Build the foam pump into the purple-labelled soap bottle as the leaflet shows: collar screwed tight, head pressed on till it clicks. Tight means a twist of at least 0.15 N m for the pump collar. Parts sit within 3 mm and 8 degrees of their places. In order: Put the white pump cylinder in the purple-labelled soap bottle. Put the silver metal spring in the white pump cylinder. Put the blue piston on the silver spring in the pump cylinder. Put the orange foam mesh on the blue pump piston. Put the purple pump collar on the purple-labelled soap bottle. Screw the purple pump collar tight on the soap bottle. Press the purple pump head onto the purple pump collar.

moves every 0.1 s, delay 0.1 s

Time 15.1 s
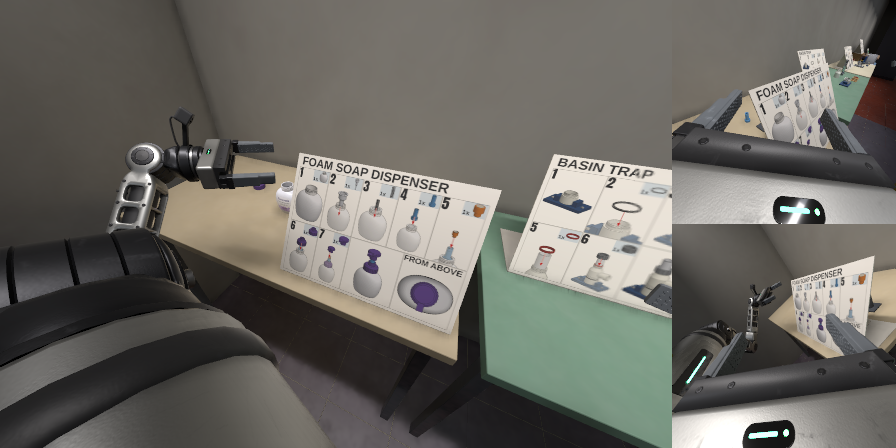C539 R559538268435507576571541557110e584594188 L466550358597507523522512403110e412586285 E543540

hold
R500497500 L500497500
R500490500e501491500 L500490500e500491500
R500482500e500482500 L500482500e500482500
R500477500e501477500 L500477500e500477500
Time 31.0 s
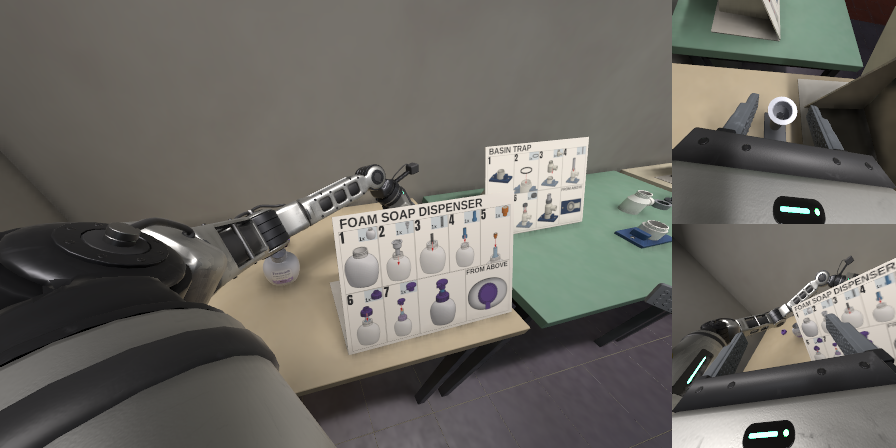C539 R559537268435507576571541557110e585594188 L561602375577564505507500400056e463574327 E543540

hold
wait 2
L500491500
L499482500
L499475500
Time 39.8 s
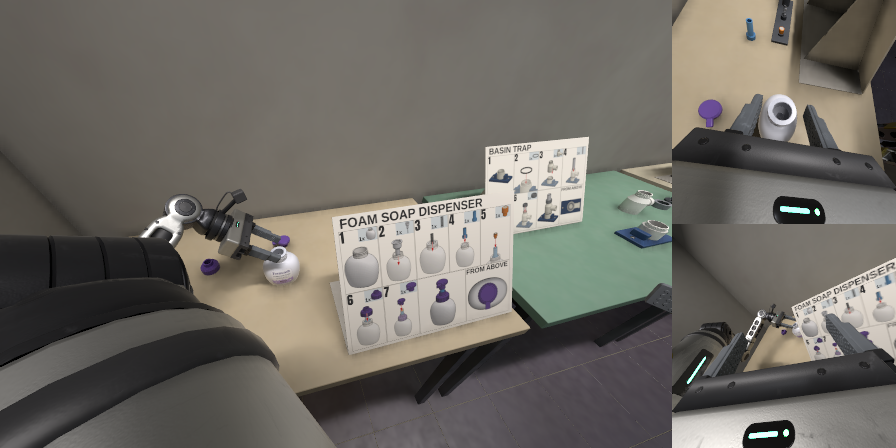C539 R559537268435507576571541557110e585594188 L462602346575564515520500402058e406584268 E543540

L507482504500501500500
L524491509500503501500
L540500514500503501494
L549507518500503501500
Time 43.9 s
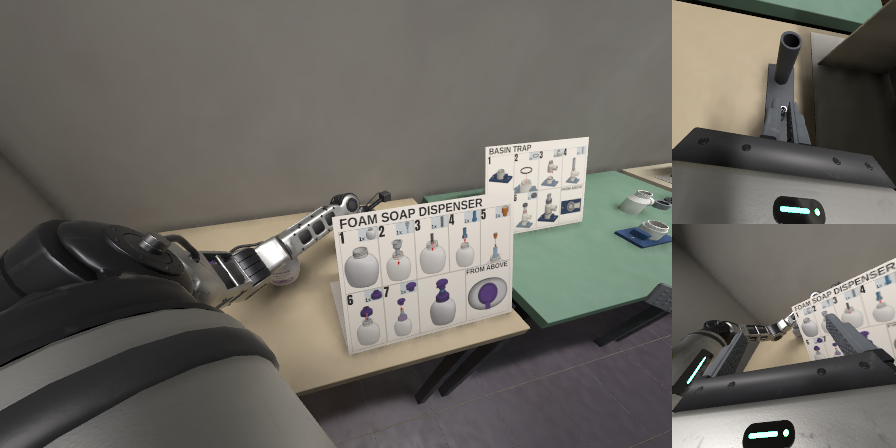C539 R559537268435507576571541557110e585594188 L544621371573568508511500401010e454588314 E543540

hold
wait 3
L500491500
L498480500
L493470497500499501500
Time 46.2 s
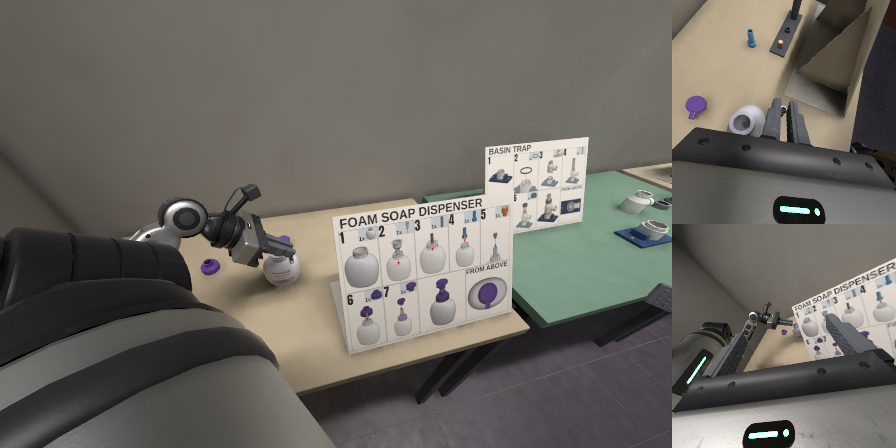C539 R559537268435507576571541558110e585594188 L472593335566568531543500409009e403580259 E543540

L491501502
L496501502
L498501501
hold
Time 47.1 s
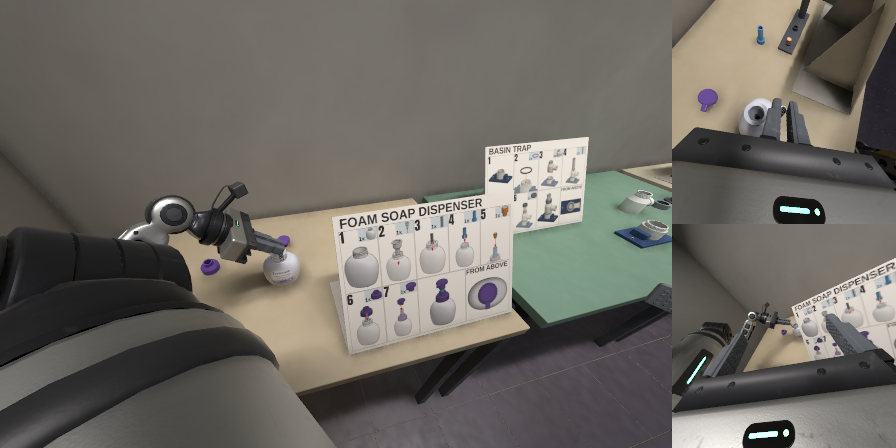C539 R559537268435507576571541557110e585594188 L466594340566568532543500410009e402579260 E543540

L492504517500499500500
L494508511
L497509505
L499508502
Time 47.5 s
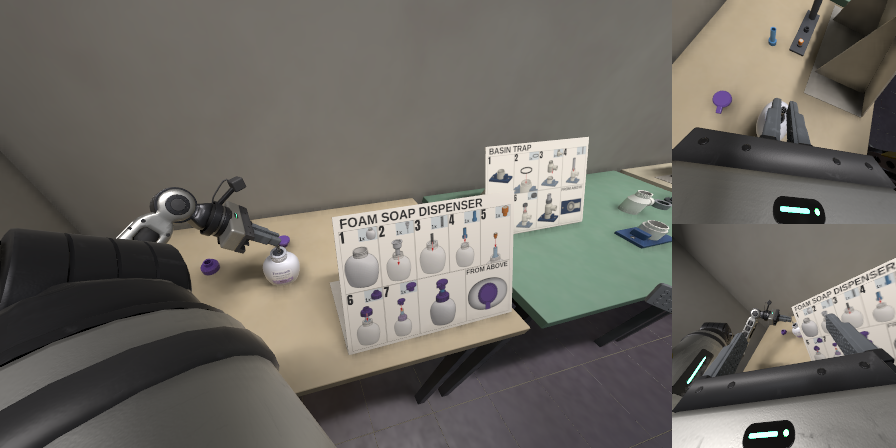C539 R559537268435507576571541557110e585594188 L463596346566568532544500410009e402580264 E543540

L500508500
L500509500
L500510500
L500510500
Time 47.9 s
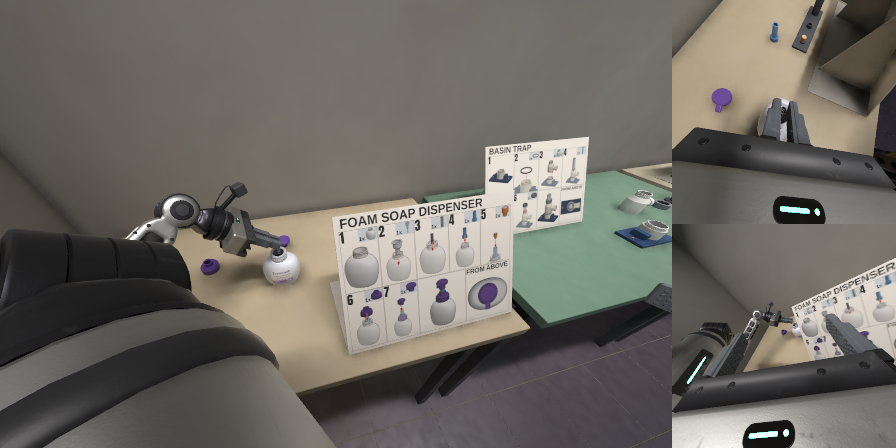C539 R559537268435507576571541557110e585594188 L463600346566568532544500410009e403581262 E543540

L500509500
L500507500
L500504500
hold
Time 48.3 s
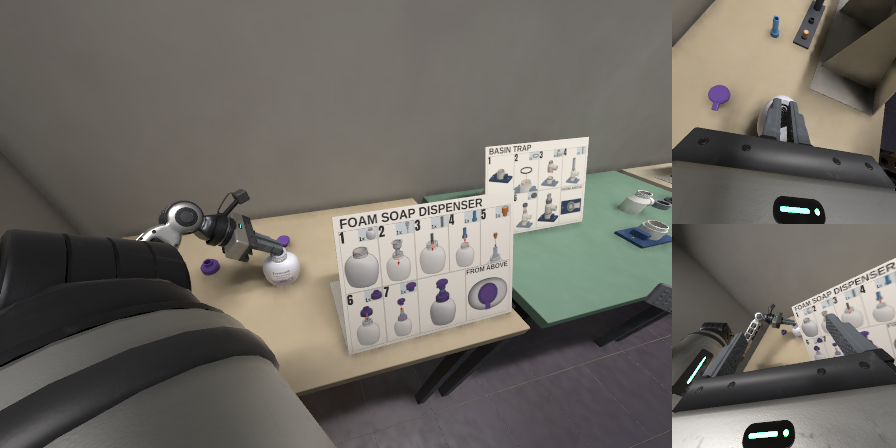C539 R559537268435507576571541557110e585594188 L463603346566568532544500410009e404581262 E543540

hold
hold
L500500500500500499518
hold
L500500500500500500500
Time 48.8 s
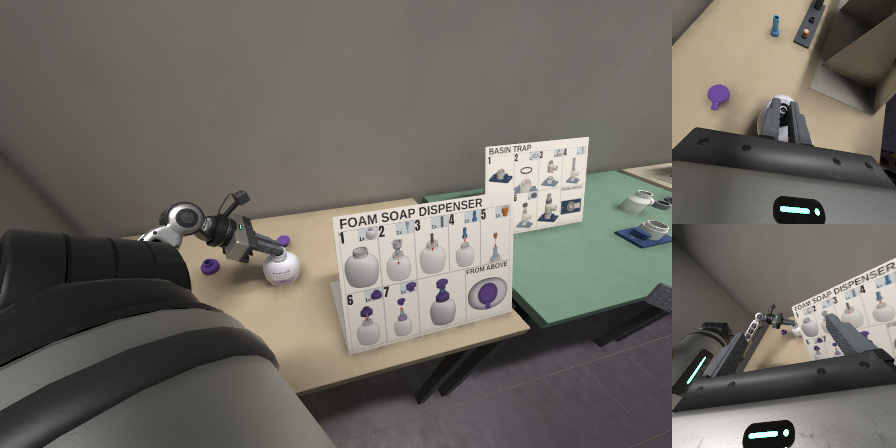C539 R559537268435507576571541557110e585594188 L463603346566568532544500410026e404581262 E543540

hold
L498496499
L495487497
L495481498500501500500
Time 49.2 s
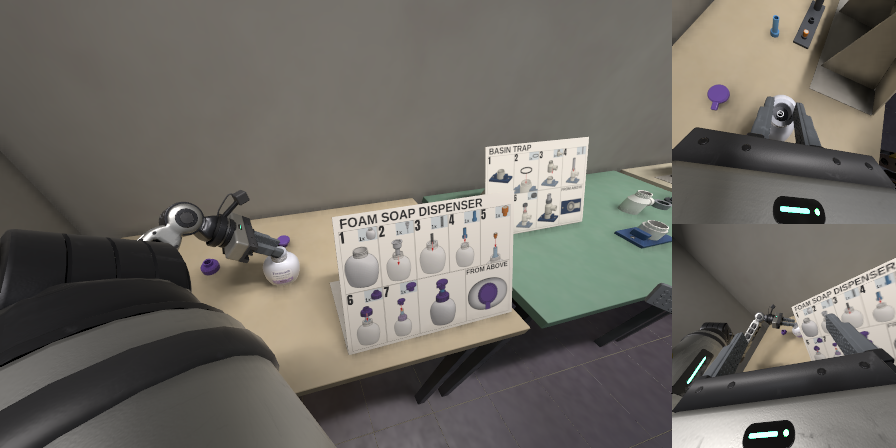C539 R559537268435507576571541557110e585594188 L462603346566568532544500410027e404581261 E543540

L498480502500502500500
L508485510500503500506
L522493521500505500500
L533502530500507501506
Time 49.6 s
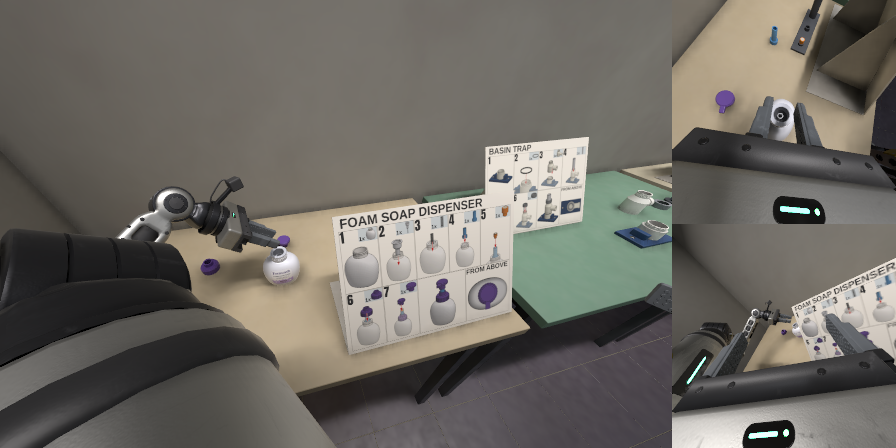C539 R559537268435507576571541557110e585594188 L462595347567567531542500409033e402579266 E543540

L539508534500507501500
L541512535500506501500
L541514535500505500500
L541516535500504499500
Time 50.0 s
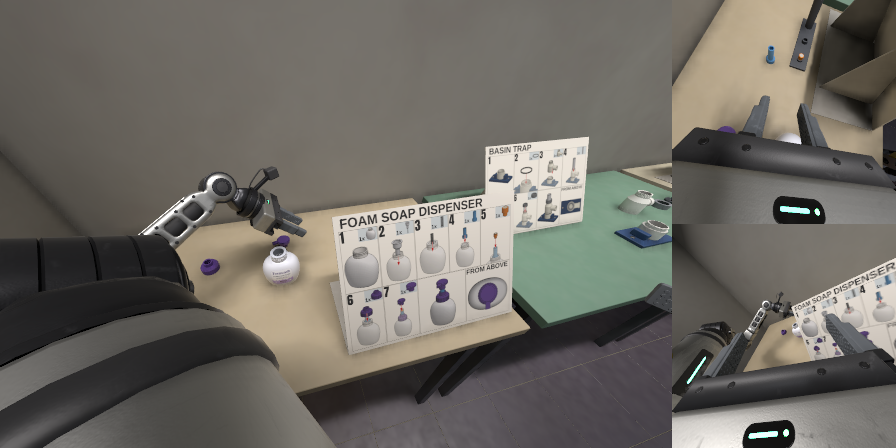C539 R559537268435507576571541557110e585594188 L478598361569569523532500405039e404577288 E543540

L541518535
L539519531501501499505
L534519525
L527517517501500499497
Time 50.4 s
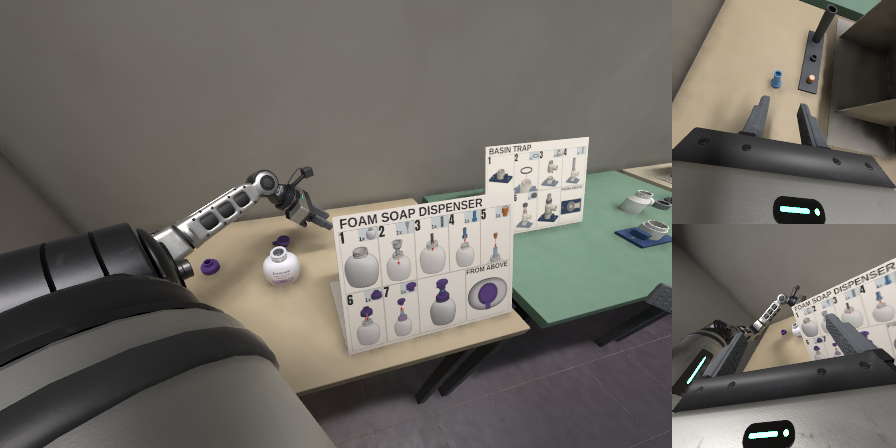C539 R559537268435507576571541557110e585594188 L495605376570568520528499404045e415575306 E543540

L519514510
L513510505
L507506502
L503503501
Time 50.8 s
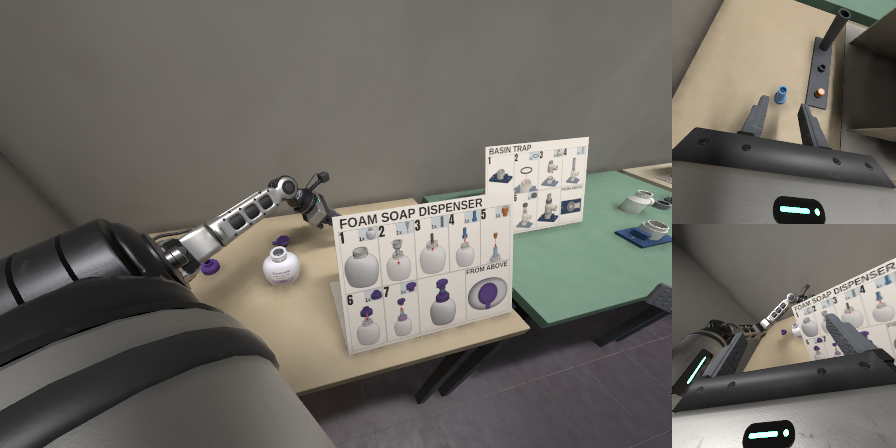C539 R559537268435507576571541557110e585594188 L504611381571568521528500404042e424579311 E543540

L502502500
hold
hold
hold
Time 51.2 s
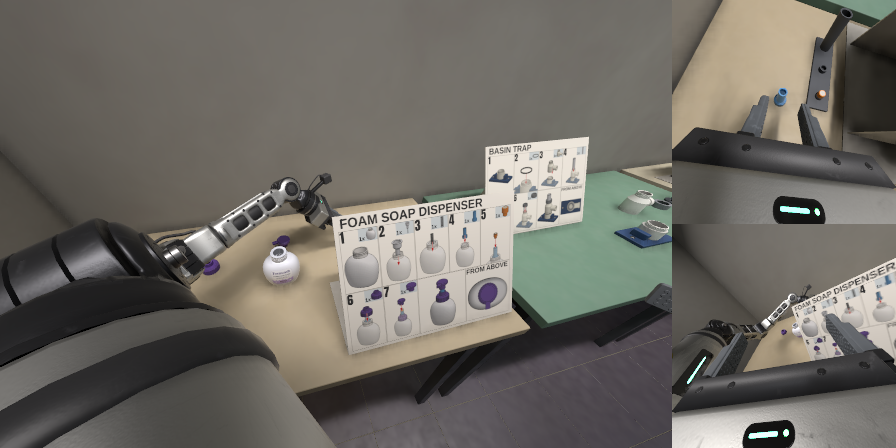C539 R559537268435507576571541557110e585594188 L505612382571567521528500404042e425579311 E543540

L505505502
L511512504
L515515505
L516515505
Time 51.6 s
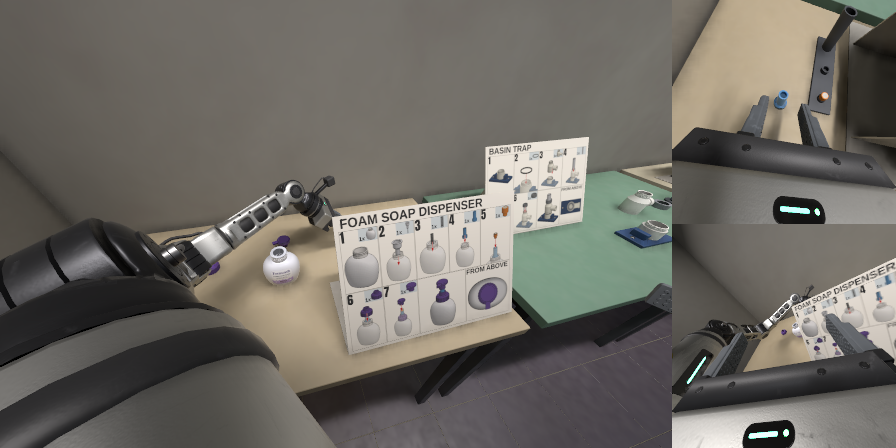C539 R559537268435507576571541557110e585594188 L508616383571567521528500404042e427581312 E543540

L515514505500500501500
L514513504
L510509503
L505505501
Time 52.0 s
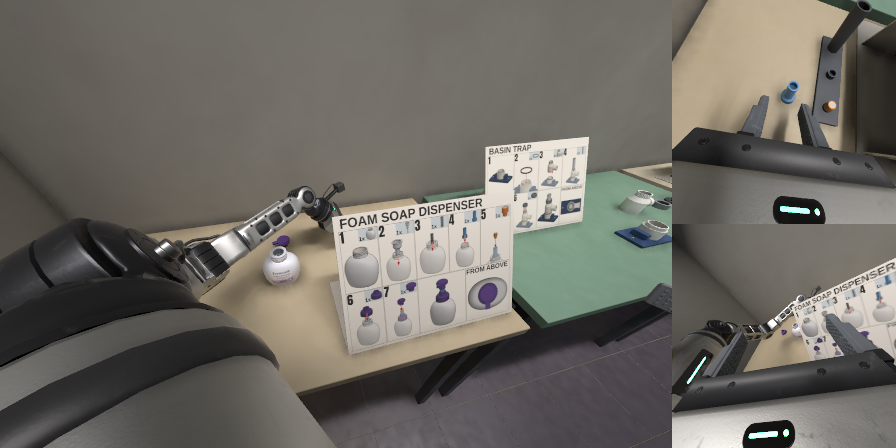C539 R559537268435507576571541557110e585594188 L514621385570568520528500404042e435583313 E543540

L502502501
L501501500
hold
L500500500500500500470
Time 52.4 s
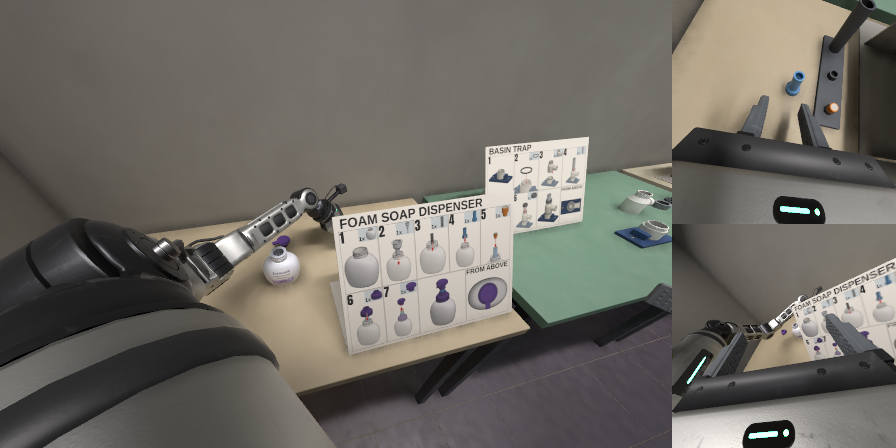C539 R559537268435507576571541557110e585594188 L515622385570568521528500404042e436584314 E543540

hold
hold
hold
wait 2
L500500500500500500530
